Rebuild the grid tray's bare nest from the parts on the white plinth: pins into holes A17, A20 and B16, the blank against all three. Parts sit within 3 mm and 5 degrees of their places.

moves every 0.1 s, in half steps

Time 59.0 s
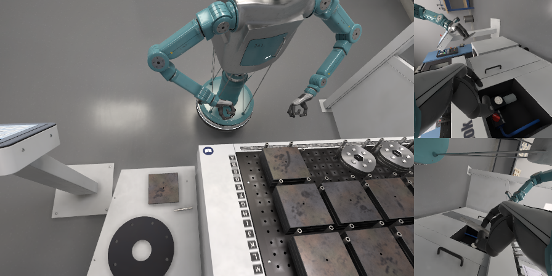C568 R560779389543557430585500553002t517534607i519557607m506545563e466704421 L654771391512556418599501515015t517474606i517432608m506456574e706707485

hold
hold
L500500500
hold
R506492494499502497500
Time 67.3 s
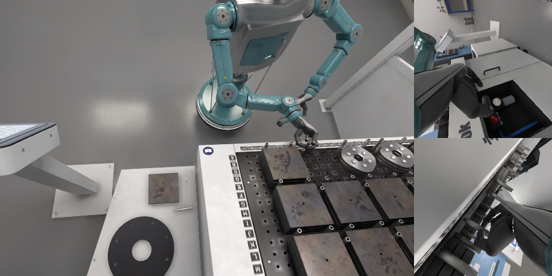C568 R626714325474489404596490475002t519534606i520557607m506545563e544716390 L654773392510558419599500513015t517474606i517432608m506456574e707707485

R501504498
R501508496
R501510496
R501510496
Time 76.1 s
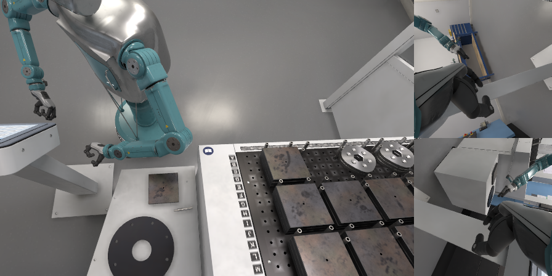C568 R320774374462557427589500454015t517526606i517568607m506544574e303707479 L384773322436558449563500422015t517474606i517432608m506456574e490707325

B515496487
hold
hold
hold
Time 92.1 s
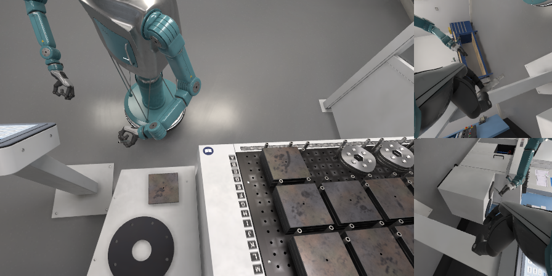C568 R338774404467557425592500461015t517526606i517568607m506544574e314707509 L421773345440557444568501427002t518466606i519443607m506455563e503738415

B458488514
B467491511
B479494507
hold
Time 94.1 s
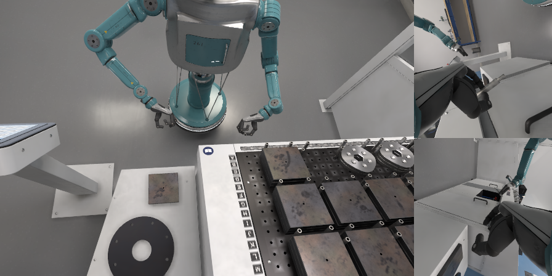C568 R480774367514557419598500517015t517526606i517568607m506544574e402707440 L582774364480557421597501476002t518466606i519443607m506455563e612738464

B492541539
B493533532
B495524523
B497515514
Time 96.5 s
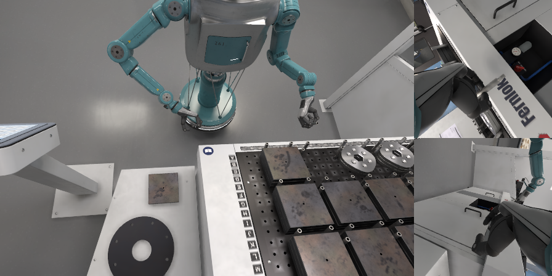C568 R509774366523557421596500528015t517526606i517568607m506544574e424707430 L654732362570529434571488570002t518466606i519443607m506455563e622741472

L528454487464484493500e496500507
L519456489462488492500e501498510
L514456490462492492500e500500507
L507456490461498491500e498500506
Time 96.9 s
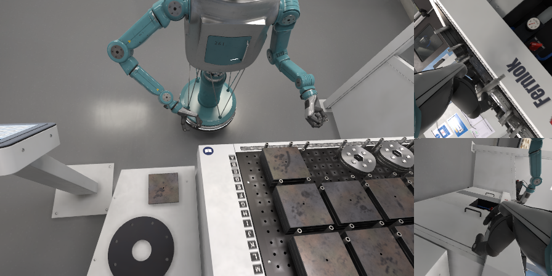C568 R509774366523557421596500528015t517526606i517568607m506544574e424707430 L659722360577508436564504577002t518466606i519443607m506455563e622741474

L499456490461502491500
L490458493462506489500
L483460493464510489500
L474460492468516486500
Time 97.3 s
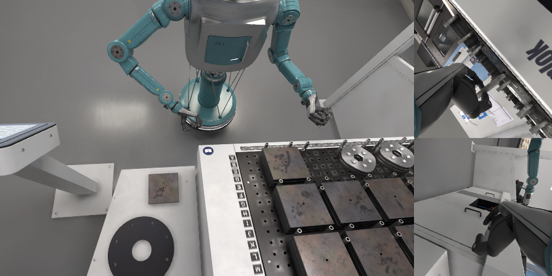C568 R509774366523557421596500528015t517526606i517568607m506544574e424707430 L657712358574485434567520571002t518466606i519443607m506455563e623740475

L466460494469520485500
L457460493473524482500
L452460490478526483500
L448460485484530480500
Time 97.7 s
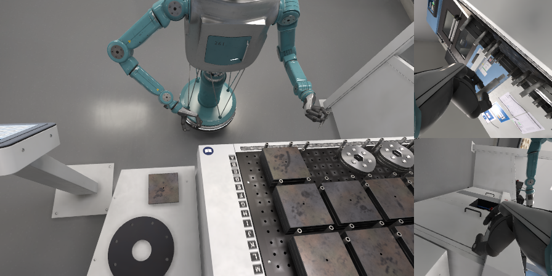C568 R509774366523557421596500528015t517526606i517568607m506544574e424707430 L648703356560464428580524555002t518466606i519443607m506455563e635736475

L444460483493532478500
L448462478504530476500
L451464473511528476500
L465466465520522477500
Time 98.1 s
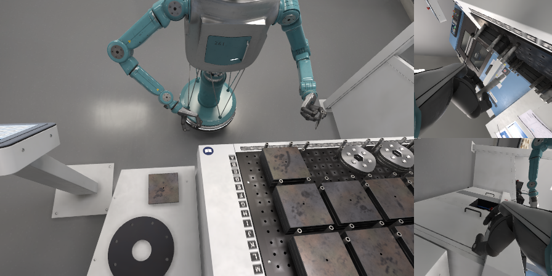C568 R509774366523557421596500528015t517526606i517568607m506544574e424707430 L636695351537456418593510537002t518466606i519443607m506455563e651726470

L480468461527516477500
L499472458532506480500
L517478459536498485500
L535482458535490490500
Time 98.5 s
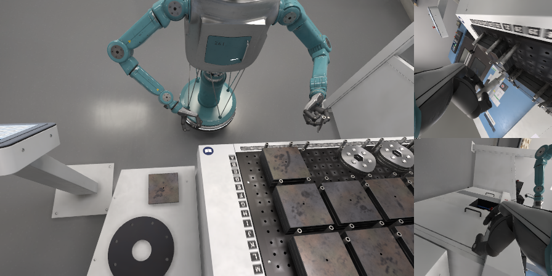C568 R509774366523557421596500528015t517526606i517568607m506544574e424707430 L634690342527471408595490531002t518466606i519443607m506455563e666709461

L550484461534482491500
L555488467531478496500
L555492474524476499500
L546496480519480500500
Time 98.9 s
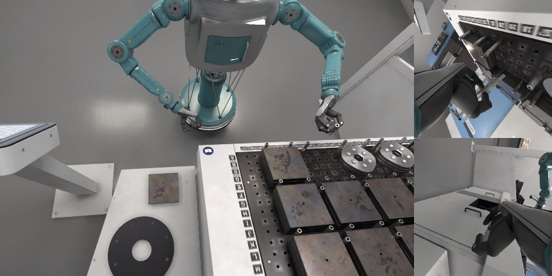C568 R509774366523557421596500528015t517526606i517568607m506544574e424707430 L644688335538488408590480539002t518466606i519443607m506455563e671698455

L534496484514486500500e499494483
L519496493507492500500e498500489
hold
hold
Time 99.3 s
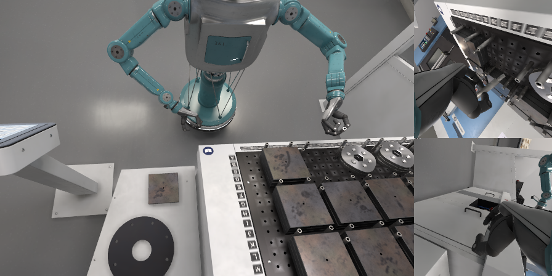C568 R509774366523557421596500528015t517526606i517568607m506544574e424707430 L651688333546496411586476546002t518466606i519443607m506455563e671697452

hold
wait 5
L499500497
hold
hold
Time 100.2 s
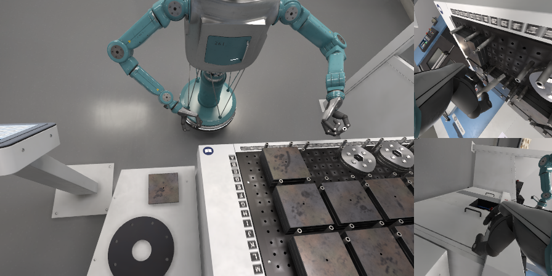C568 R509774366523557421596500528015t517526606i517568607m506544574e424707430 L651688333546495411586477546002t518466606i519443607m506455563e671697452

hold
L499516494494502501500
L497534486490502501500
L496554481487502501500
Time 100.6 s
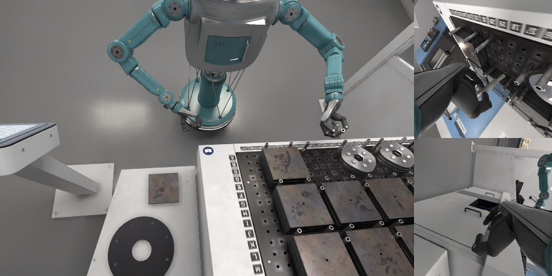C568 R509774366523557421596500528015t517526606i517568607m506544574e424707430 L650691331545492411586478546002t518466606i519443607m506455563e670701452

L495562478484502502500
L497566479484504502500
L499558480487504501500
L498546484
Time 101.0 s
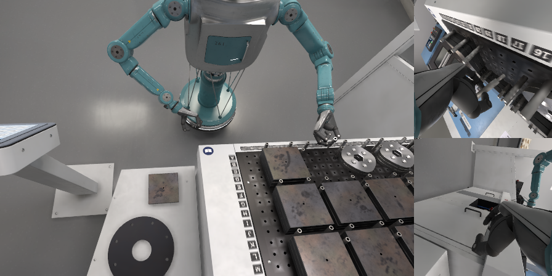C568 R509774366523557421596500528015t517526606i517568607m506544574e424707430 L650704327543484411588484546002t518466606i519443607m506455563e663711451

L498532489497500501500
L499516494
hold
L500500500
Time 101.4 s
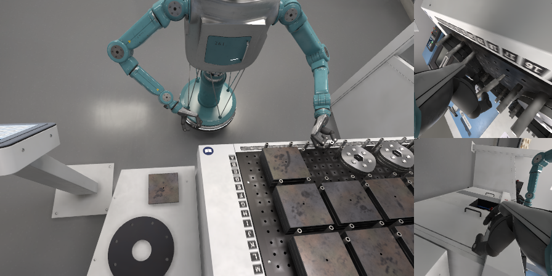C568 R509774366523557421596500528015t517526606i517568607m506544574e424707430 L649708326543483412588485546002t518466606i519443607m506455563e661714450

hold
hold
Lt502491496i501508495
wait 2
L501506498
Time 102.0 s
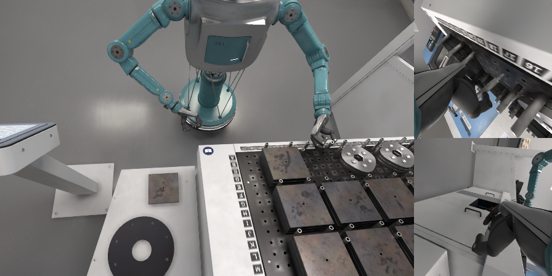C568 R509774366523557421596500528015t517526606i517568607m506544574e424707430 L649708326543483412588485546002t519466606i519443607m506455563e661714450

L504512498497500501500
L502514497
L502512497
L498506496
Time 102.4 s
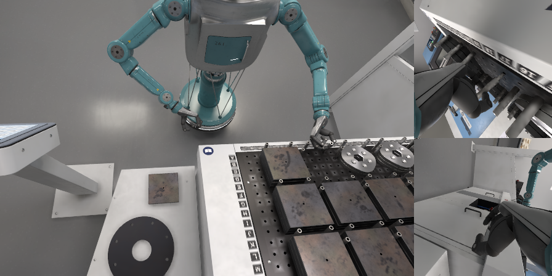C568 R509774366523557421596500528015t517526606i517568607m506544574e424707430 L650710325543482412588486546002t519466606i519443607m506455563e660715450

L498504496
L496502495497502501500
L498500496496502502500
L500500500491502506500
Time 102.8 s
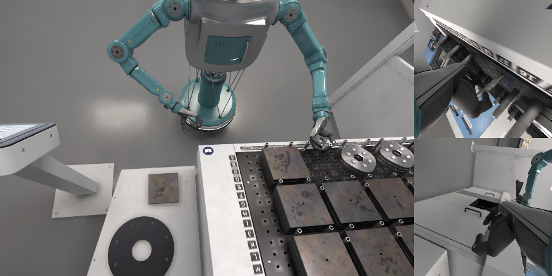C568 R509774366523557421596500528015t517526606i517568607m506544574e424707430 L649711324543481412588486546002t519466606i519443607m506455563e659715449

L504500508488504511500
L508502510484506513500
L508500510481506514500
L508502510481504514500
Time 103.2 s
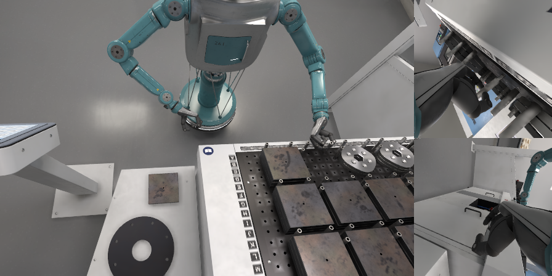C568 R509774366523557421596500528015t517526606i517568607m506544574e424707430 L651711326542475412590499543002t519466606i519443607m506455563e658717450

L506502509484504513500
L507504507486504510500
L507504504489504510500
L503504502491504506500
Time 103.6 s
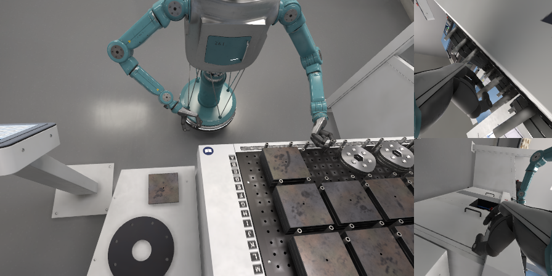C568 R509774366523557421596500528015t517526606i517568607m506544574e424707430 L652711327541470414591511540002t519466606i519443607m506455563e656719450

L503504502492502504500
L503504502494500506500
L503506502497500505500
L502504501504502505500
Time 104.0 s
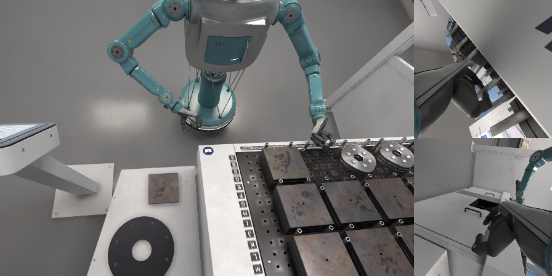C568 R509774366523557421596500528015t517526606i517568607m506544574e424707430 L653712328541468415591516538002t519466606i519443607m506455563e655720450

L500502500511502505500
L500498500516504505500
L500498500517504507500
L500498500516504508500
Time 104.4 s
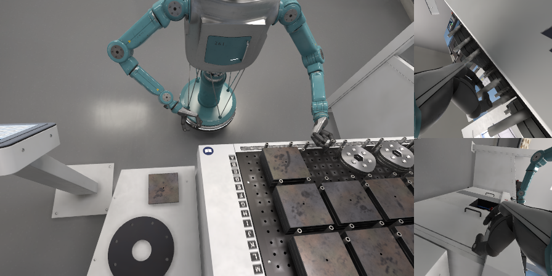C568 R509774366523557421596500528015t517526606i517568607m506544574e424707430 L653713328541478411591516538002t519466606i519444607m506455563e658717451

L500500500513502506500
hold
hold
hold
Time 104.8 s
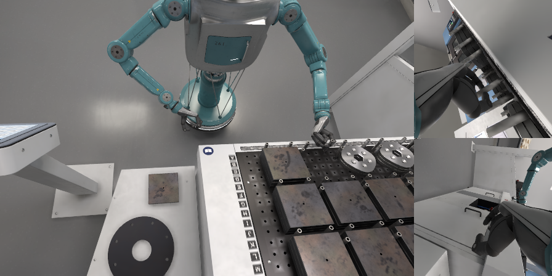C568 R509774366523557421596500528015t517526606i517568607m506544574e424707430 L653713328540484410591516538002t519466606i519444607m506455563e660716452

L500498500t500491496i501507497
hold
hold
hold
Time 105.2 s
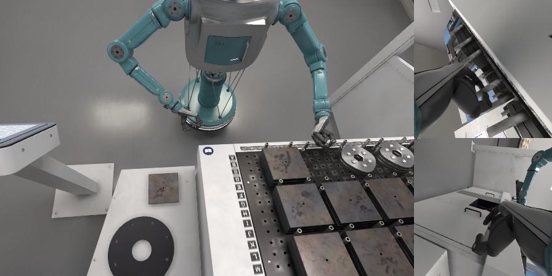C568 R509774366523557421596500528015t517526606i517568607m506544574e424707430 L653713328540484410591516538002t518466606i519443607m506455563e660716452

L499504497
L501510496
L501512496
L499510497
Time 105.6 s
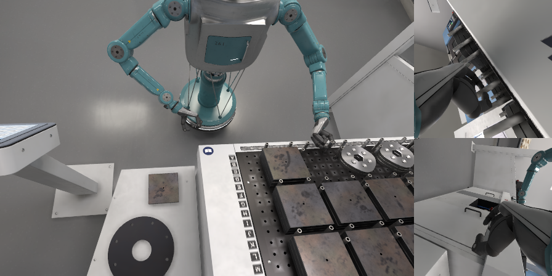C568 R509774366523557421596500528015t517526606i517568607m506544574e424707430 L653715327540484410591516538002t518466606i519443607m506455563e659716451

L499506497
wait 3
Lt501495498i501504498
Lt501500500i500501500
Lt500501500i500499500
Lt500502500i500499500
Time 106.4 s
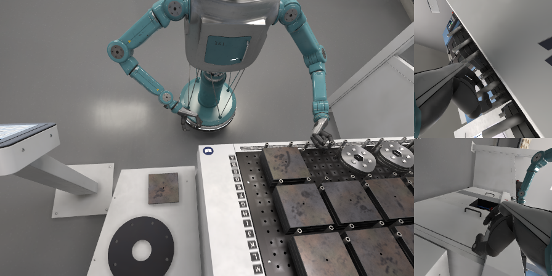C568 R509774366523557421596500528015t517526606i517568607m506544574e424707430 L653715327540484410591516538003t518467607i518442608m506455563e659716451

Lt500503500i500498499
Lt500503500i500498499
Lt499508501i499491500m500501504
Lt499505500m500501506
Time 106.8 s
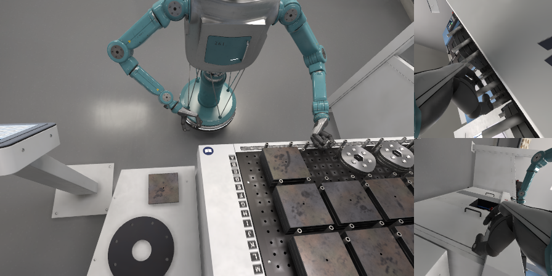C568 R509774366523557421596500528015t517526606i517568607m506544574e424707430 L653715327540484410591516538008t518470607i518440607m506455563e659716451

Lm500500506
Lm500500506
Lm500500506
hold
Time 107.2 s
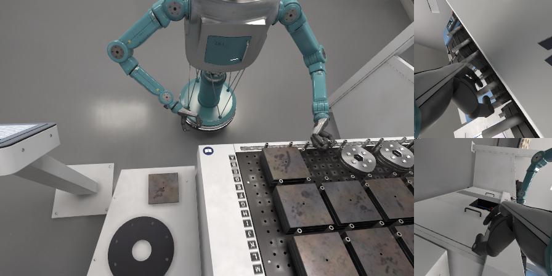C568 R509774366523557421596500528015t517526606i517568607m506544574e424707430 L653715327540484410591516538015t517475607i517432608m506456571e659716451

hold
hold
L499490504
L500472512
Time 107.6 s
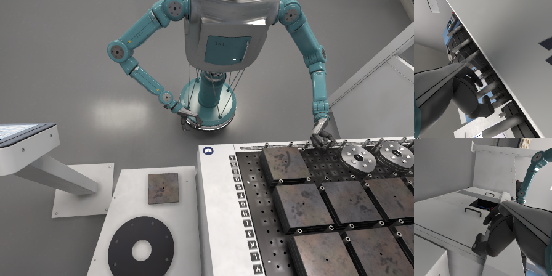C568 R509774366523557421596500528015t517526606i517568607m506544574e424707430 L653715327540484410591516538015t517475607i517432608m506456574e659716451

L499454516
L498446521
L497450534
L494462556
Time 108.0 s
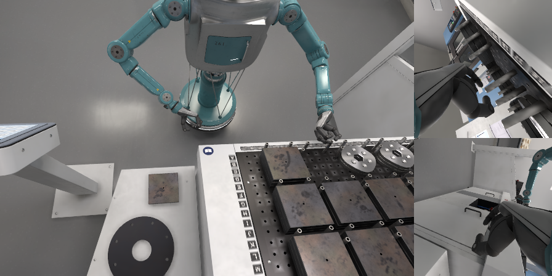C568 R509774366523557421596500528015t517526606i517568607m506544574e424707430 L653706330540484410591516538015t517475607i517432608m506456574e662714456

L483488570504500501500
L464520570512500500500
L447548559520502499500
L439562546524502499500
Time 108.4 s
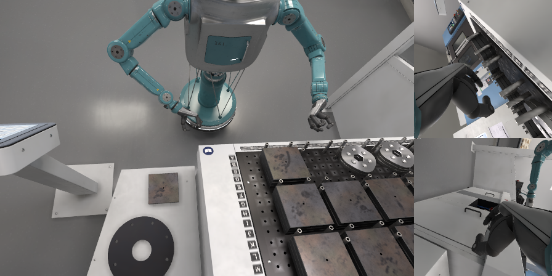C568 R509774366523557421596500528015t517526606i517568607m506544574e424707430 L646708345540491409591513539015t517475607i517432608m506456574e661716469

L436568539529504500500
L435572537529506500500
L435572537529508500500e486512522
L435572537529512500500e491506518
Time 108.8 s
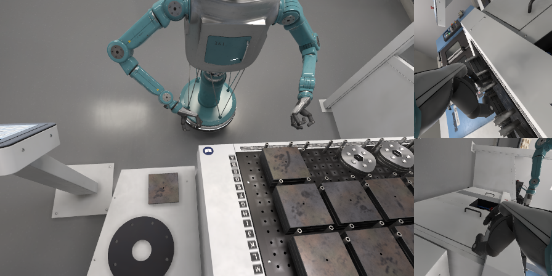C568 R509774366523557421596500528015t517526606i517568607m506544574e424707430 L632723353537510407593505537015t517475607i517432608m506456574e657720475

L437572538529514500500e500498512
L437572538529516500500
L438572536529518500500
L438572536528520501500
